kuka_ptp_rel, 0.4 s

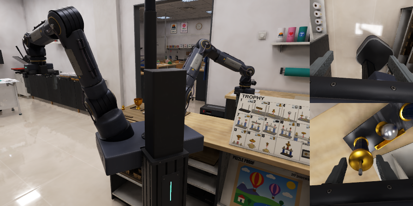R joints 49 30 -63 83 35 65 -35, 51 -677 1017, 0 0 -100, -98 -18 0, 57. L joints 10 -11 -17 100 -21 81 4, 277 440 1184, 0 0 -100, 50 -86 0, 110. Torso joints 590. Base. Camera -768 320 1361, 88 -40 -27, -42 -91 0

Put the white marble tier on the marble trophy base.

R: PTP_REL {A1 -1.51, A2 -1.55, A3 -1.12, A4 -0.55, A5 -1.58, A6 1.50, A7 1.23}
R: GRIP(58.7)
L: PTP_REL {A1 0.03, A2 0.05, A3 -0.07, A4 0.00, A5 0.03, A6 -0.07, A7 -0.08}
